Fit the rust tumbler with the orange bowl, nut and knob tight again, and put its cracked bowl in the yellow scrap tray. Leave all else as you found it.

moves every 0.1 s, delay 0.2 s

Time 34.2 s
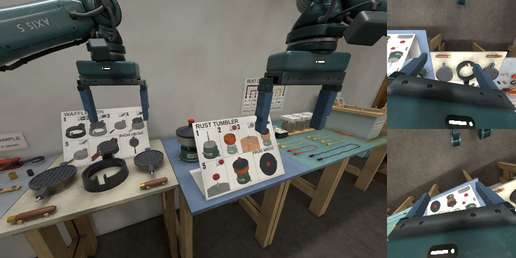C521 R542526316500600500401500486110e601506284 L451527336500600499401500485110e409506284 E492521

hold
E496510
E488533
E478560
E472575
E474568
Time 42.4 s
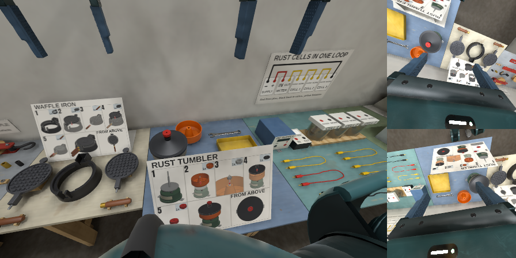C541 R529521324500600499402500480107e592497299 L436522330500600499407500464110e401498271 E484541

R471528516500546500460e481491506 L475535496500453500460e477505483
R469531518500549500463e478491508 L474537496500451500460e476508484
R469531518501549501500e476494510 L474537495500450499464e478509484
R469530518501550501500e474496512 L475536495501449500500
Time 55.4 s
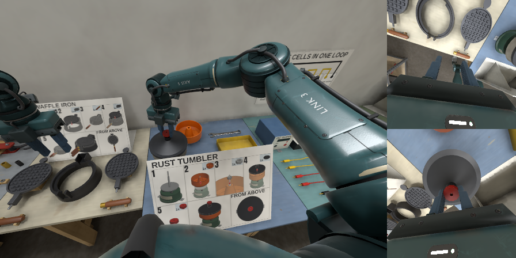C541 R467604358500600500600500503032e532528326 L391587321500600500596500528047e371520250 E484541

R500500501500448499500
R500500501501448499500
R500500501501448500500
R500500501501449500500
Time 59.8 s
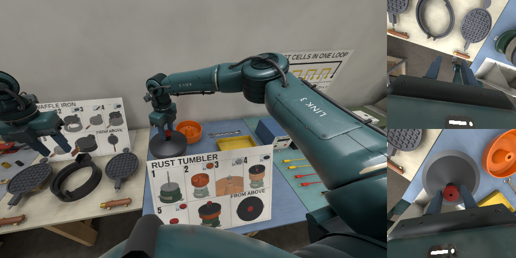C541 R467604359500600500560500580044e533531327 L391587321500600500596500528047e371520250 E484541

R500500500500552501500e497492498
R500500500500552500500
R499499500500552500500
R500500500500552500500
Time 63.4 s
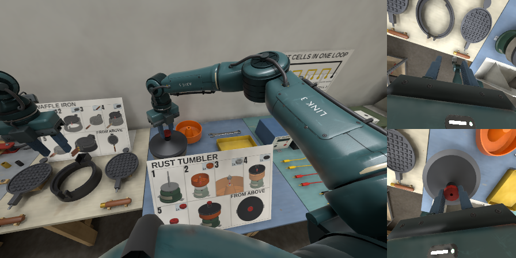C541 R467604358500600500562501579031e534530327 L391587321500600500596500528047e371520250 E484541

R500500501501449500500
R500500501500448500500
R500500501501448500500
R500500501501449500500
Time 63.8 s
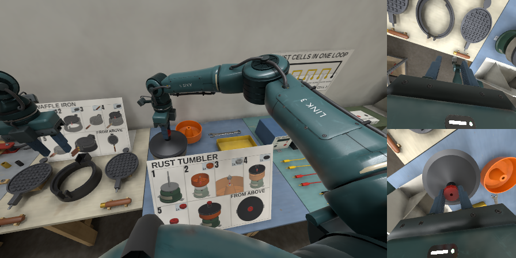C541 R467604358500600499487501599031e534533328 L391587321500600500596500528047e371520250 E484541

R500500501500448499500
R500500501500448500500
R500500501500448500500
R500500501501448499500e500501500
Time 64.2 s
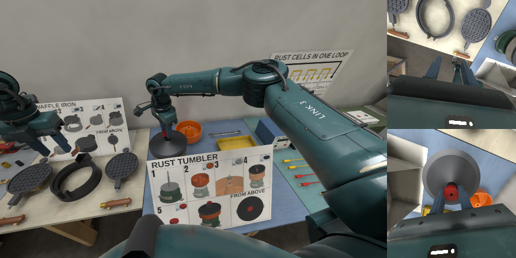C541 R467604359500600500416500554031e535535328 L391587321500600500596500528047e371520250 E484541

R500500501501448499500
R500500501500448499500
R500500501500448499500
R500500501500449499500
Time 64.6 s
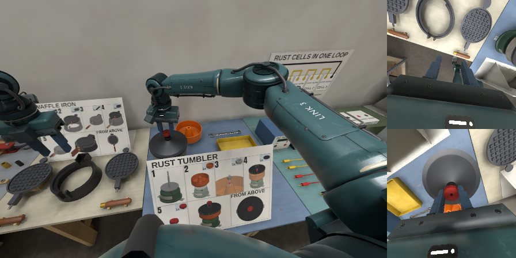C541 R467604359500600500401500487031e535536328 L391587321500600500596500528047e371520250 E484541

R500500501500457500500
R500500501501476500500
hold
hold
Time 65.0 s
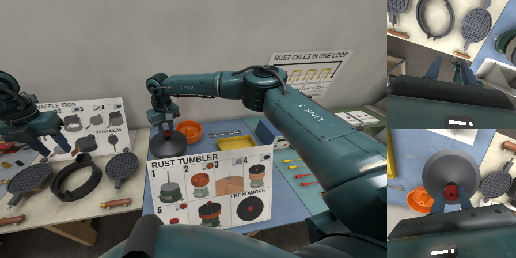C541 R467604359500600500425499434031e536537328 L391587321500600500596500528047e371520250 E484541

R500500501500500500514
R500500501500500500512
hold
hold
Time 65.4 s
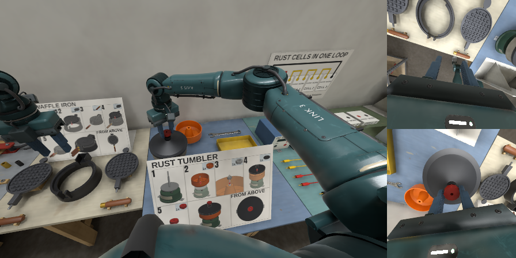C541 R467604359499600500425499434043e536537328 L391587321500600500596500528047e371520250 E484541

R500500499501501500500
R500500499500518500500
R500500500500539500500e499495499
R500500500500549500500
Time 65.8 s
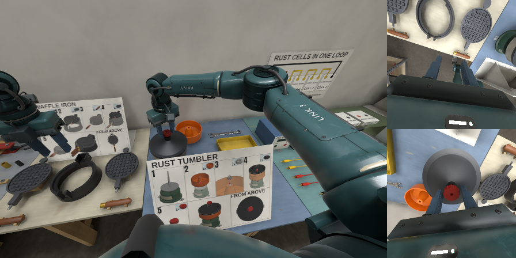C541 R467604359500600500414500449043e536537328 L391587321500600500596500528047e371520250 E484541

R500500500500551500500
R500500500500552501500
R500500500500552501500
R500500500500551501500
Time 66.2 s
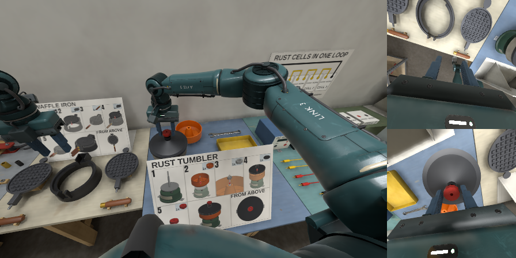C541 R467604359500600500401500515043e535535328 L391587321500600500596500528047e371520250 E484541

R500500500500551500500e497494499
R500500500500552500500
R499500500500552501500
R500500500500551501500
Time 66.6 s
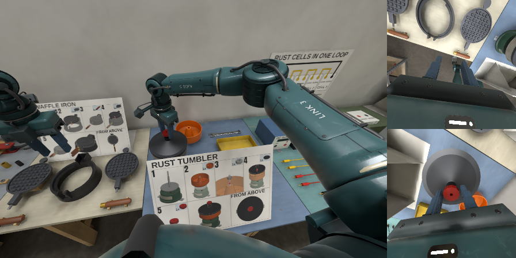C541 R467604359500600500440500580043e535533328 L391587321500600500596500528047e371520250 E484541

R500500500500551501500
R500500500500552500500
R500500500500552500500e497493498
R500499500500552501500
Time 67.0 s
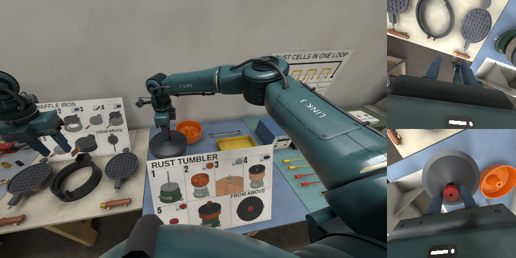C541 R467604359500600500514500599043e534532327 L391587321500600500596500528047e371520250 E484541

R500500500500552501500
R500500500500551500500
R500500500500551500500
R500500500500551501500
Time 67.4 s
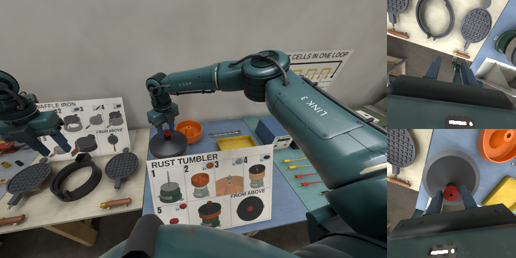C541 R467604359500600500580500560043e533530327 L391587321500600500596500528047e371520250 E484541

R500500500500552501500
R500500500500552500500e497492497
R500500500500552500500
R500500500500552501500
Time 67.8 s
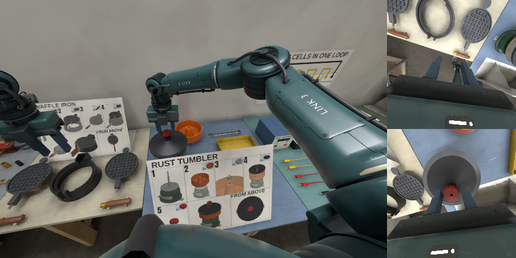C541 R467604359500600500599500486043e532527326 L391587321500600500596500528047e371520250 E484541

R500500500500552501500
R500500500500551500500
R500499500499551500500
R500499500500552501500e494491497
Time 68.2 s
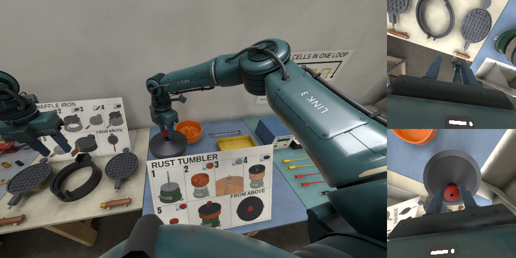C541 R467604359500600500560500420043e531525325 L391587321500600500596500528047e371520250 E484541

R500500500500551501500
R500500500500534500500
R500500501500513500500
R500500500
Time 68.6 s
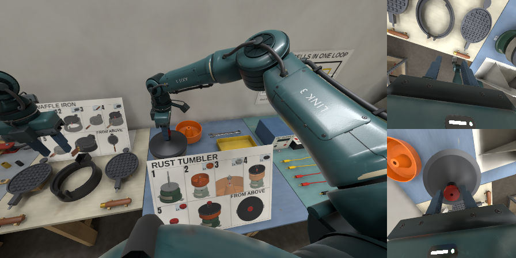C541 R467604359500600500496500400043e529522324 L391587321500600500596500528047e371520250 E484541

hold
R500500500500500500460
R500500500500500500460
R500500500500500500460
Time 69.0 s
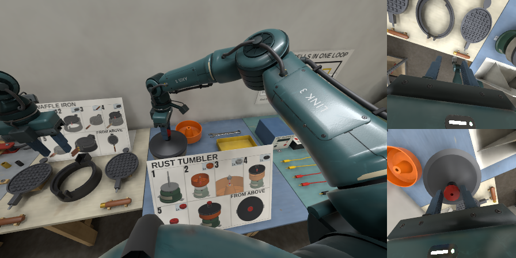C541 R467604359500600500494500400035e529522324 L391587321500600500596500528047e371520250 E484541

hold
R500500501500498500500
R500500501500482500500
R500500501500462500500
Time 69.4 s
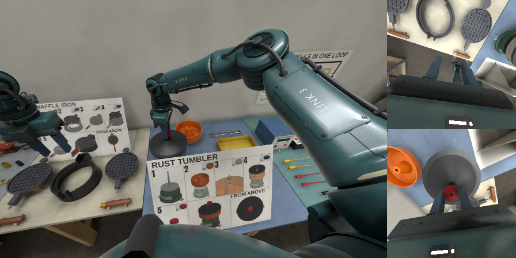C541 R467604358500600500495500400031e529522324 L391587321500600500596500528047e371520250 E484541

R500500501500451500500
R500500501501448499500
R500500501501447499500
R500500501500447499500
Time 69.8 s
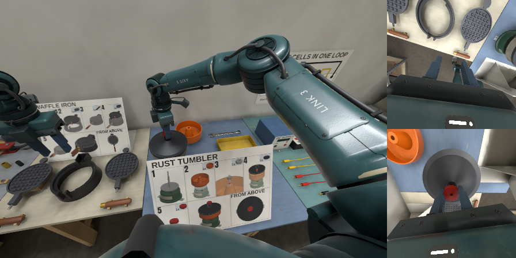C541 R467604358500600500565500424031e531524325 L391587321500600500596500528047e371520250 E484541

R500500501500448499500
R500500501500448500500
R500500501500448499500
R500500501501448499500
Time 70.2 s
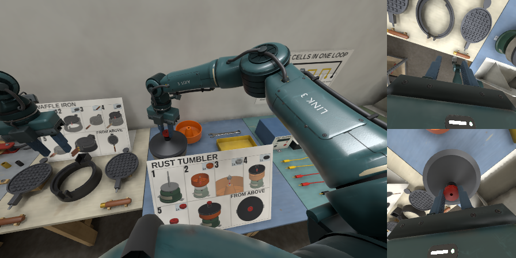C541 R467604358500600500599500483031e533528326 L391587321500600500596500528047e371520250 E484541

R500500501501448499500e501504501
R500500501501448499500
R500500501501448499500
R500500501501448499500
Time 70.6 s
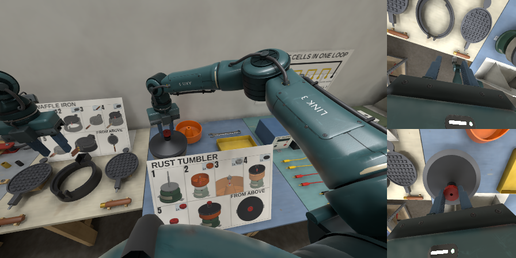C541 R467604358499600499576501565031e534530327 L391587321500600500596500528047e371520250 E484541

R500500501501449499500
R500500501501448499500e500501500
R500500501501448500500
R500500501501448500500
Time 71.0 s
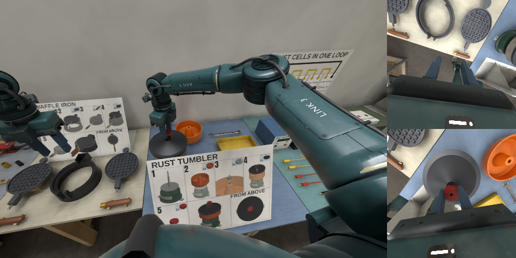C541 R467604358500600499517501599031e534532327 L391587321500600500596500528047e371520250 E484541

R500500501501448500500
R500500501501449500500
R500500501501449500500
R500500501501448500500
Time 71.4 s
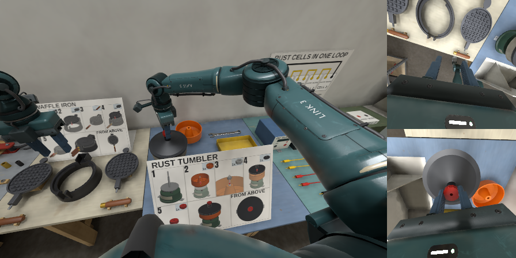C541 R467604358500600499442501582031e535534328 L391587321500600500596500528047e372520250 E484541

R500500501501448500500
R500500501501449500500
R500500501501448500500
R500500501501448500500e501499500
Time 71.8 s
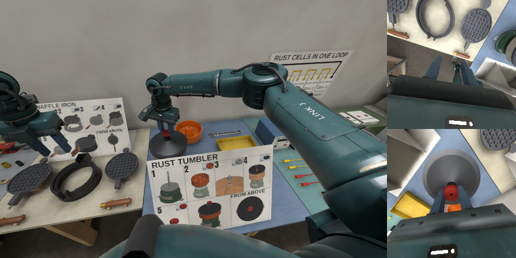C541 R467604359500600499402500517031e535536328 L391587321500600500596500528047e372520250 E484541

R500500501501448500500
R500500501501449500500
R500500501501466500500
R500500501501487500500
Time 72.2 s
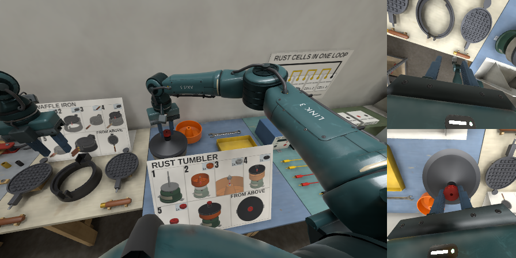C541 R467604359500600500422499438031e536537328 L391587321500600500596500528047e372520250 E484541

hold
hold
R500500501501500500514
R500500501501500500512
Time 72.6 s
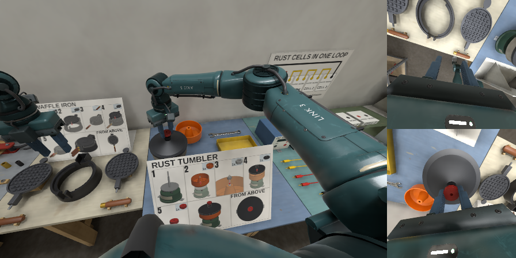C541 R467604359500600500425499433031e536537328 L391587321500600500596500528047e371520250 E484541

hold
hold
R500500499500508500500
R500500499500528500500
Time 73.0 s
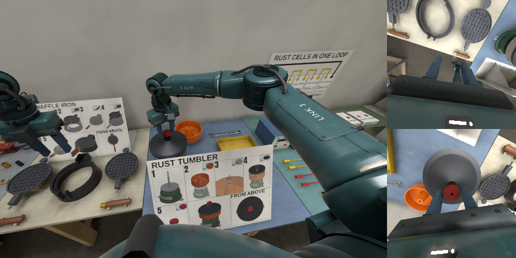C541 R467604359500600500424500435043e536537328 L391587321500600500596500528047e371520250 E484541

R500500500500545500500
R500500500500551501500
R500501500500552501500
R500501500499552500500e497496499
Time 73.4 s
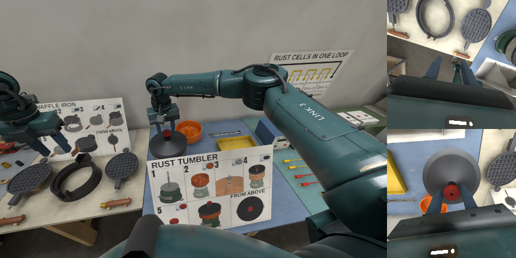C541 R467604359500600501400500494043e536536328 L391587321500600500596500528047e372520250 E484541

R499500500499552500500
R499499500500552501500
R501500500501552501500
R501500500500552500500
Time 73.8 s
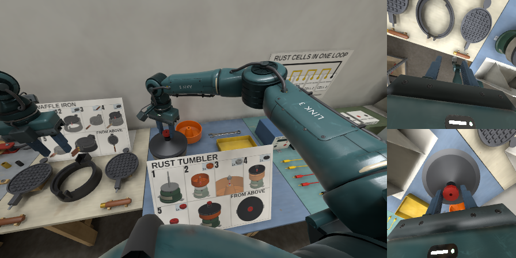C541 R467604359500600500420500560043e535535328 L391587321500600500596500528047e372520250 E484541

R500500500500551500500
R500500500500551501500e498492499
R500500500500552501500
R500499500500552500500
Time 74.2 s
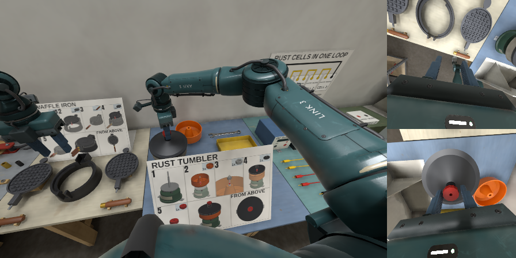C541 R467604359500600500485500599043e534532327 L391587321500600500596500528047e372520250 E484541

R500500500500551500500
R500500500500551501500
R500500500500552501500
R500500500500552500500
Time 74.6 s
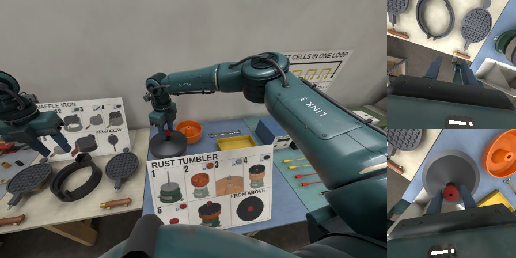C541 R467604359500600500559500581043e534530327 L391587321500600500596500528047e372520250 E484541

R499500500500552500500
R499500500500552500500
R500500500500552501500
R501500500500551501500e498491498
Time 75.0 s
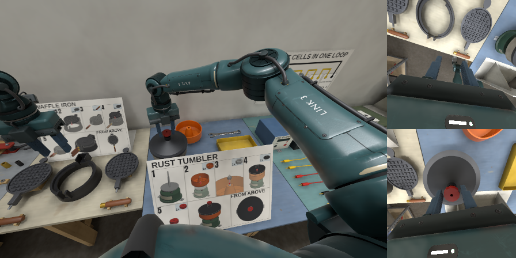C541 R467604359500600500600500505043e533529326 L391587321500600500596500528047e372520250 E484541

R501500500500551500500
R500500500500551500500
R499499500500552501500
R500499499500552501500
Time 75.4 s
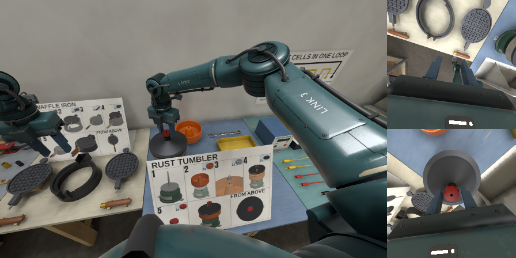C541 R467604359500600500580500441043e531526326 L391587321500600500596500528047e371520250 E484541

R500500500500552500500
R500500500500551500500
R500500500499543501500
R500500500499523501500
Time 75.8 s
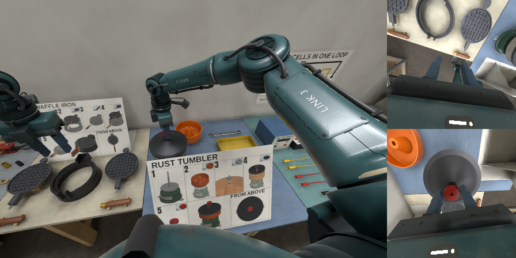C541 R467604359500600501515501401043e530523324 L391587321500600500596500528047e371520250 E484541

R500500500500507500500
R500500500
hold
R500500500500500500460
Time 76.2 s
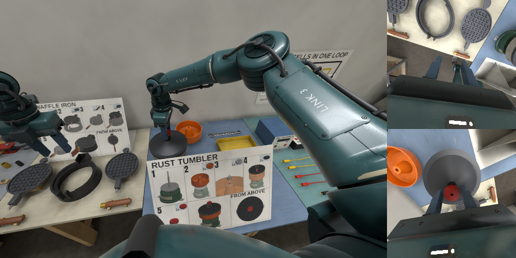C541 R467604359500600500494500400043e529522324 L391587321500600500596500528047e372520250 E484541

R500500500500500500460
R500500500500500500462
hold
R500500501500492500500
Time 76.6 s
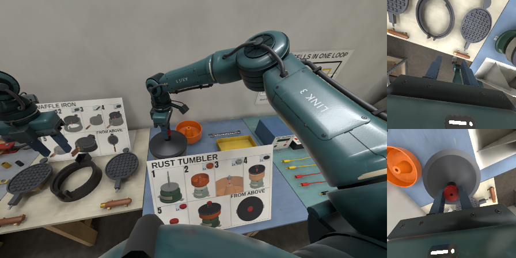C541 R467604358500600500494500400031e529522324 L391587321500600500596500528047e371520250 E484541

R500500501500472500500
R500500501500455500500
R500500501501448499500
R500500501501448499500
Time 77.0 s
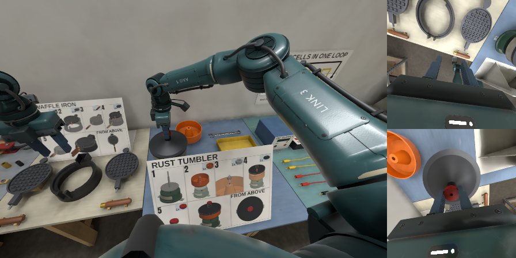C541 R467604358500600500540500409031e530524325 L391587321500600500596500528047e371520250 E484541

R500500501500448499500
R500500501500448500500
R500500501501448499500e501503501
R500500501501448499500
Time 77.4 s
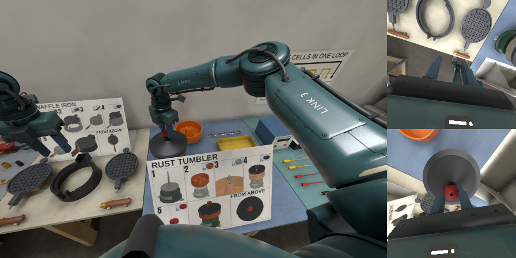C541 R467604358499600500589500455031e532527326 L391587321500600500596500528047e371520250 E484541

R500500501500448499500
R500500501501449499500
R500500501501449499500
R500500501501448499500
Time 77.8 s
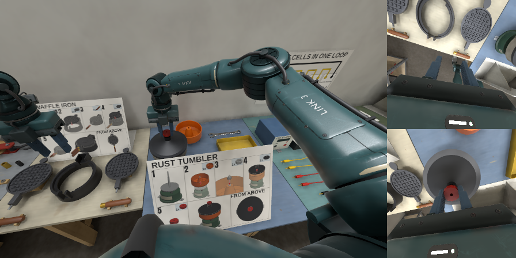C541 R467604358499600499592501540031e533529327 L391587321500600500596500528047e371520250 E484541

R500500501501448499500
R500500501501448499500
R500500501501448499500
R500500501501448499500e500502500
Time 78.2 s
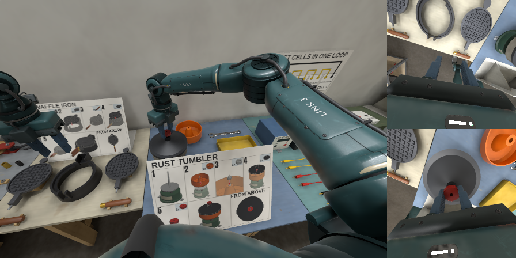C541 R467604358500600499545501589031e534532327 L391587321500600500596500528047e371520250 E484541

R500500501501448500500
R500500501501448500500
R500500501501449500500
R500500501501448500500
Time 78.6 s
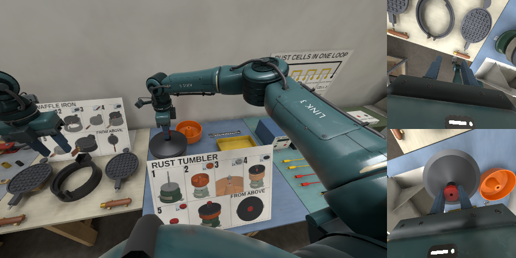C541 R467604358500600499469501595031e535534328 L391587321500600500596500528047e371520250 E484541

R500500501501448500500
R500500501501448500500
R500500501501449500500e501500500
R500500501501449500500
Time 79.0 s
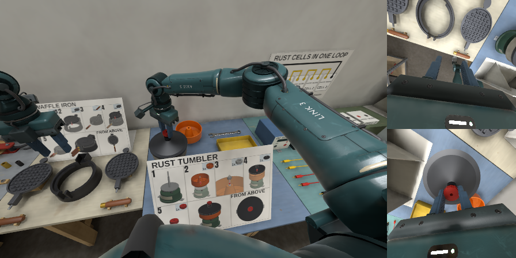C541 R467604358500600499407500536031e535536328 L391587321500600500596500528047e372520250 E484541

R500500501501448500500
R500500500501448500500
R500501500500448500500
R500500500500456499500
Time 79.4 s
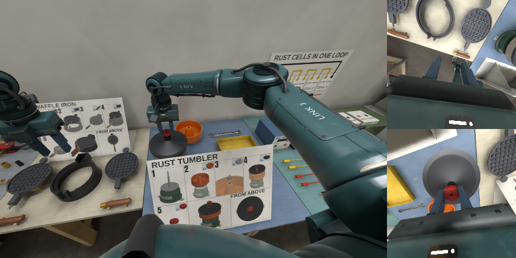C541 R467603359500600500405500468031e536536328 L391587321500600500596500528047e371520250 E484541

R500498500500477499500
R500497500
hold
R500499500
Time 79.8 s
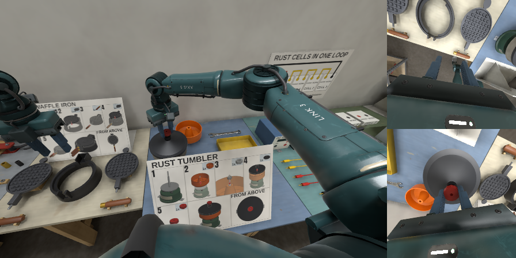C541 R467603359500600500425500434031e536537328 L391587321500600500596500528047e372520250 E484541

hold
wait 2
R500488500
R500476500 L502500501
R502469499 L512500505
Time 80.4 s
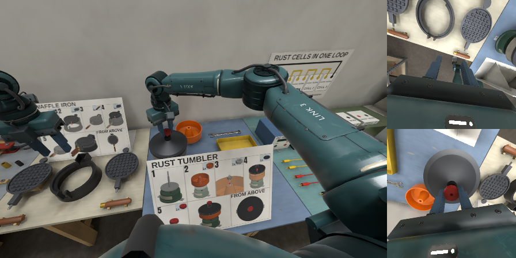C541 R467599359500600500425500434031e536536328 L391587321500600500596500528047e372520250 E484541

R506468498500502500500 L524501511
R518473496500514500500e521480499 L536501517
R530480493499527501500 L545501522
R543489489499537501500 L549501523
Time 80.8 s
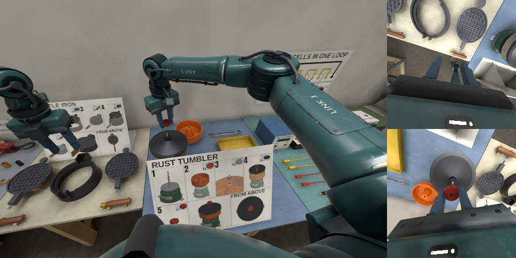C541 R471588358500600501419501441031e541528328 L400587326500600500596500527047e376518257 E484541

R551496487499544500500 L549502523
R554500486499546500500 L549502523e530497533
R554501486499546500500 L548501523e533496531
R554501486499546500500 L548501523
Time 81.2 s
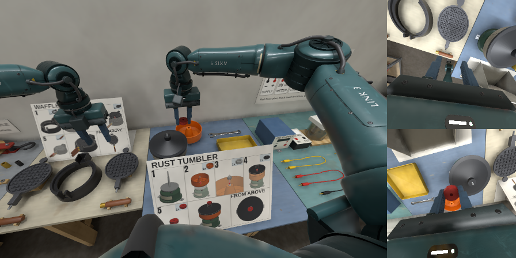C541 R495585352500600500400499508031e563524326 L424588338499600500596501528047e387517272 E484541

R554501486499546500500e550496481 L548501523
R554501486499546500500e549497477 L548502523
R553501486499546500500 L548502523
R554501487499546500500 L548502523
